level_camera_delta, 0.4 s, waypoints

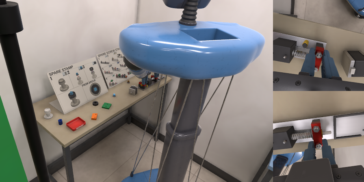R 249 861 1664, 0 100 0, 59 0 80, 19. L 134 863 1527, 1 100 1, -61 1 -79, 19. Base. Camera 1782, 4 53 85, 100 -8 0

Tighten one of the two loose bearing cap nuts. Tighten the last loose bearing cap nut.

R500500500500393500500 L501500500500393500499 B500500500
